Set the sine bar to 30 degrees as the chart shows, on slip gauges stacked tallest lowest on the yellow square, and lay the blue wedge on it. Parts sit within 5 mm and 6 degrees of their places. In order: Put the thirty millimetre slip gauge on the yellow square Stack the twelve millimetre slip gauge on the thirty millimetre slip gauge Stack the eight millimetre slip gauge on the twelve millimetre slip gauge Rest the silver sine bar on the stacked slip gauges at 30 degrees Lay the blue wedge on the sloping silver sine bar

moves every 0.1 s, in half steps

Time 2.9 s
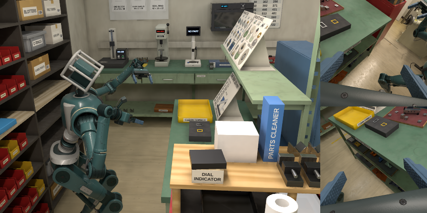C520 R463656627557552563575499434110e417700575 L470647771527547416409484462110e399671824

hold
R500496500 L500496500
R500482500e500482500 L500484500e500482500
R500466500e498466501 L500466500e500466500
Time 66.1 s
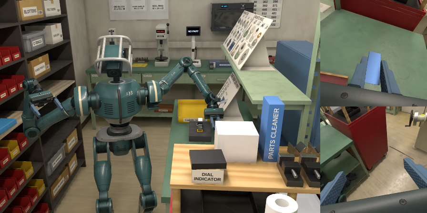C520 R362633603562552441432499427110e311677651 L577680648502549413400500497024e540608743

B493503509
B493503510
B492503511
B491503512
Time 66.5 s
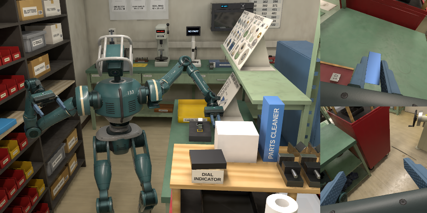C520 R366633605564552443434499425110e313677651 L579680656505549413400500494024e539608750

B491504513
B491504514
B490504514
B490504513
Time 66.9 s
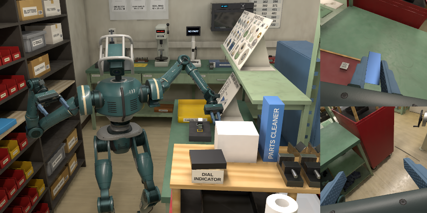C520 R370633606566552446437499422110e316677650 L581680666508549413400500490024e537608758

B490504513
B490504513
B490504513
B491504513
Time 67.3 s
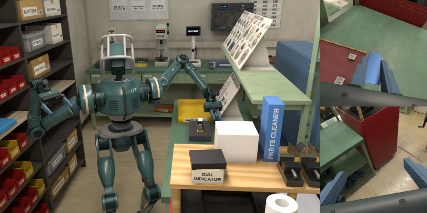C520 R374633609568552448440499420110e318677651 L583680676512549414401500486024e535608767

B492504512
B493503511
B493503510
B493502509
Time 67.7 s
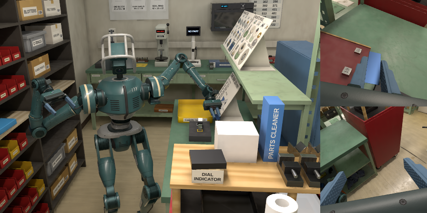C520 R378633610570552451443499418110e321677650 L584680685515549414401500483024e534608774

B494502507
B496502506
B497502504
B498501503
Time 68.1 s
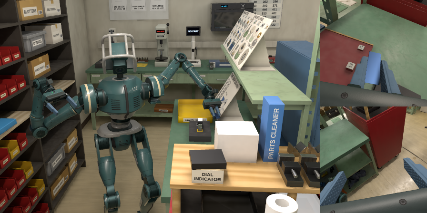C520 R380633611570552452444499417110e322677650 L585680689516549414402500481024e532608778

hold
hold
hold
B499500501
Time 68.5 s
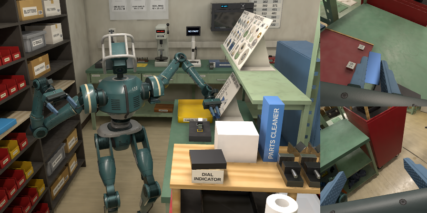C520 R380633611570552452444499417110e322677650 L585680689516549414402500481024e532608778

B498501502
B498501502
B499501502
B498501503
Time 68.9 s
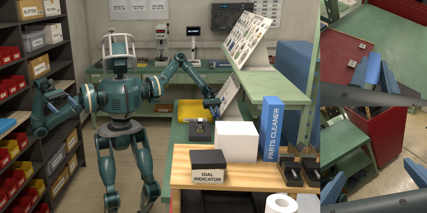C520 R381633612571552452445499417110e322677650 L585680691517549414402500481024e532608780

B498501504
B497501504
B497501504
B497501504
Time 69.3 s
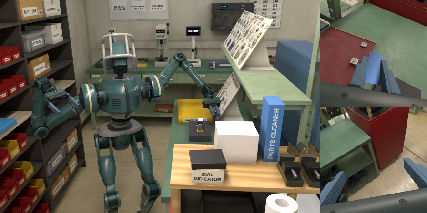C520 R382633612571552453446499416110e323677650 L585680694518549415402500479024e531608782

B497501505
B496502505
B496502506
B496502506
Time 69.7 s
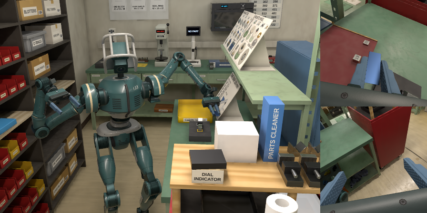C520 R384633613572552454447499415110e324677650 L586680699519549415402500478024e530608785

B495502506
B495502506
B495502507
B495502507
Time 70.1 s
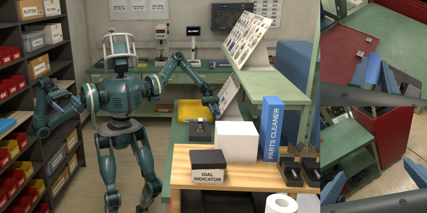C520 R386633615573552456449499414110e325677650 L586680704521549415403500476024e529608789

B495502506
B495502507
B495502507
B495502507
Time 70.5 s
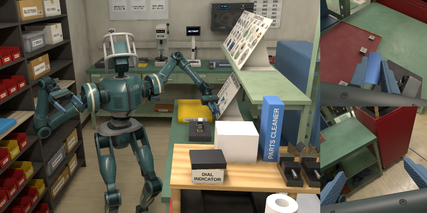C520 R388633616574552457451499413110e327677651 L586680709522549416403500474024e527608794

B495502507
B495502507
B495502507
B495502507
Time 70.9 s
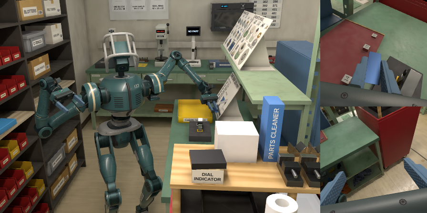C520 R390633617575552459452499412110e328677651 L586680715524549416404500472024e526608798

B495502507
B495502507
B496502506
B496502506
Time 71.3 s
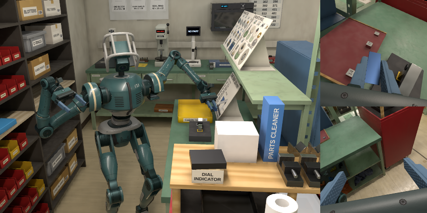C520 R392633619576552460454499411110e329677651 L586680720526549417405500470024e524608802

B496502506
B495502506
B496502505
B496501505
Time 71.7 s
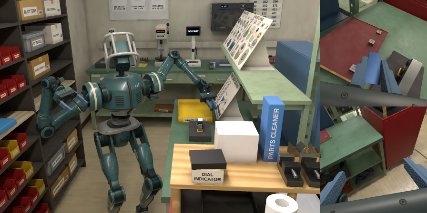C520 R393633620576552461456499410110e331677651 L586680724527549417405500469024e522608805

B497501505
B497501505
B497502504
B497501503
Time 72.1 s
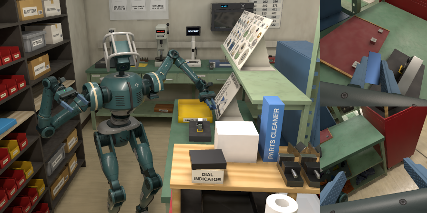C520 R395633621577552462457499410110e332677651 L586680728528549418406500467024e521608808

B498501503
B498501503
B498501503
hold
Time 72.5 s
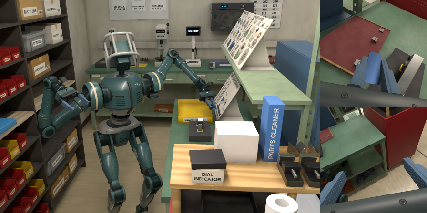C520 R395633622577552463458499409110e332677651 L586680730529549418406500466024e520608810

B499500501
hold
hold
B500501501
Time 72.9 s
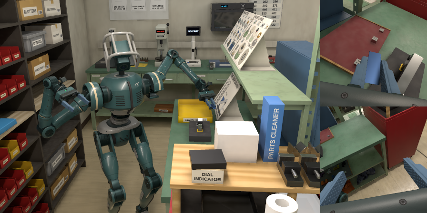C520 R395633622577552463458499409110e332677651 L586680730529549418406500466024e520608810

hold
B499500501
hold
hold
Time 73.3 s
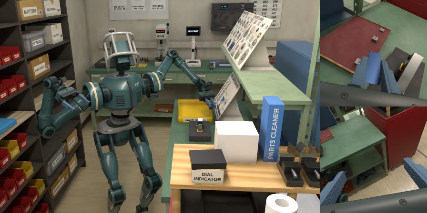C520 R395633622577552463458499409110e332677651 L586680731529549418406500466024e520608811

hold
L497500499500502500500
L484500494497510499500
L469500487497518499500
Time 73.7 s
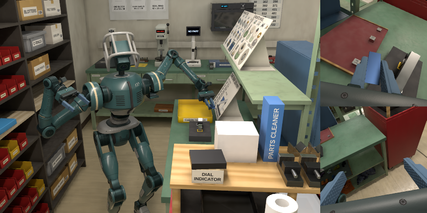C520 R395633622577552463458499409110e332677651 L583680730526548416404499471024e520608811

L454504478496526498500
L439508471494532499500
L431518469494534499500
L429528471494534499500
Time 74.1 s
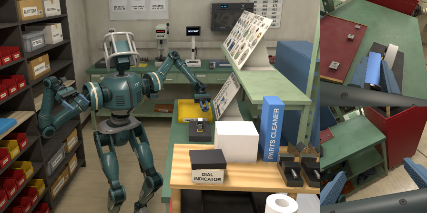C520 R395633622577552463458499409110e332677651 L570683724506545411400500493024e522610811

L443534476494532499500
L463536484496528501500
L481532493497518499500
L493522497
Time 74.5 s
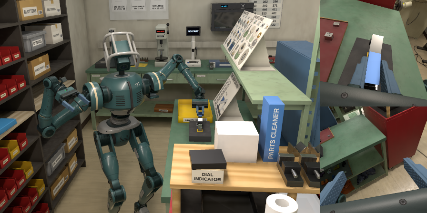C520 R396633622577552463458499409110e332677651 L563691721491542410401500510024e528616810

L497510499
hold
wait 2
L500500500
L500504500501500502500
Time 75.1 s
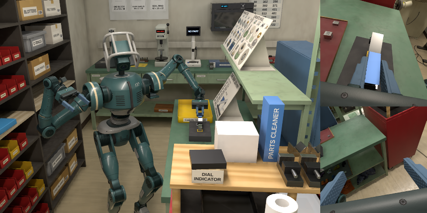C520 R395633622577552463458499409110e332677651 L563691721491542410401500510024e529617810

L500506500
L500506500
L500506500
L500506500
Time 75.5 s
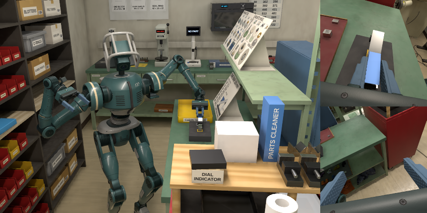C520 R395633622577552463458499409110e332677651 L563693721490543410401500510024e530618810

L500506500
L500508500
L500508500e507500496
L500508500
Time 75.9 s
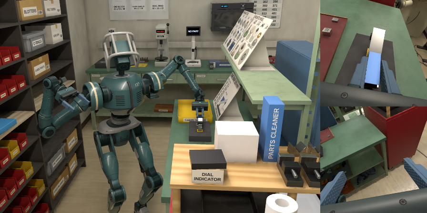C520 R395633622577552463458499409110e332677651 L563695721491543410401500510024e531619809

L500498500
L500498500
hold
hold
hold
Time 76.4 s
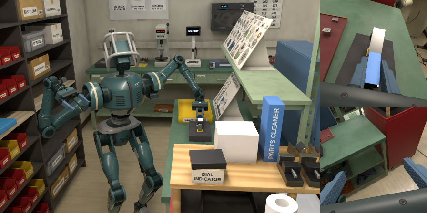C520 R395633622577552463458499409110e332677651 L563695721491543410401500510024e531618809

hold
L500500500500500500520
hold
hold
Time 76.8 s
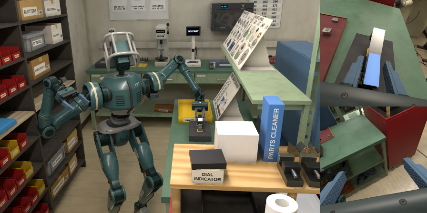C520 R395633622577552463458499409110e332677651 L563694721491543410401500510042e531618809

hold
hold
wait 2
L498484501500500500510
L498468501
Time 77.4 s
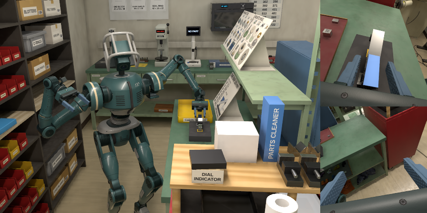C520 R396633622577552463458499409110e332677651 L563692721491543410401500510053e530617809

L496452493
L493442478
L487440460
L483442444
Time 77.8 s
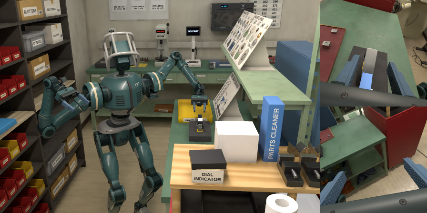C520 R395633622577552463458499409110e332677651 L561682717491543410401500510054e526611809

L481448433
L481456429
L481466433
L484474441
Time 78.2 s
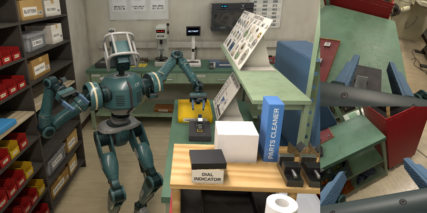C520 R395633622577552463458499409110e332677651 L557672700491543410401500510054e529609806

L489482455
L490488468
L496494483
hold
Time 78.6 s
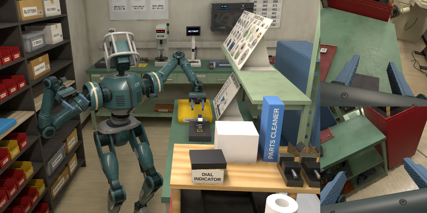C520 R395633622577552463458499409110e332677651 L555669695491543410401500510054e532609803

hold
hold
hold
hold
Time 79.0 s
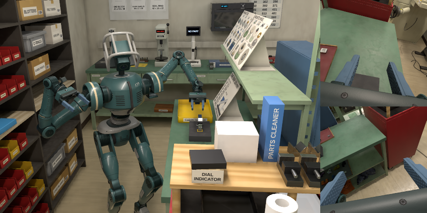C520 R395633622577552463458499409110e332677651 L556669695491543410401500510054e532609803

hold
hold
hold
hold
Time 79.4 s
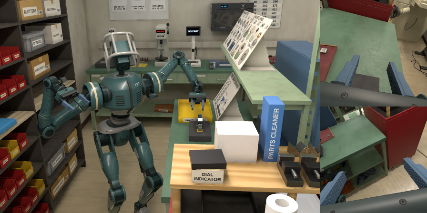C520 R395633622577552463458499409110e332677651 L556670695491543410401500510054e532609804

done
